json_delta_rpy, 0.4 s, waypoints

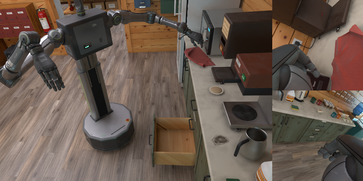R 567 -450 1347, 0 0 -100, 100 0 0, 114, tips 18 -13 147, 25 124 148, 5 125 149, -15 125 145, -33 123 122. L 509 890 1005, 12 44 -89, -98 -9 -17, 22, tips 18 -29 149, 18 -85 150, 8 -52 88, -12 -48 78, -25 -47 71. Camera 1554 -622 1947, -64 44 -63, 63 77 -10

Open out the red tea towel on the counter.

{"right": {"position": {"x": 1.8, "y": 0.2, "z": -0.6}, "rotation": {"roll": 0.1, "pitch": 0.0, "yaw": 0.0}}, "left": {"position": {"x": 119.2, "y": 15.2, "z": 35.6}, "rotation": {"roll": -1.1, "pitch": 10.2, "yaw": 24.7}, "grip": 0.23, "thumb": {"thumb_x": 0.1, "thumb_y": 2.6, "thumb_z": -0.2}, "index": {"index_x": -0.3, "index_y": -2.3, "index_z": 0.0}, "middle": {"middle_x": -0.1, "middle_y": -0.1, "middle_z": -0.5}, "ring": {"ring_x": -0.1, "ring_y": 0.0, "ring_z": -0.3}, "little": {"little_x": 0.5, "little_y": -0.1, "little_z": -0.3}}}
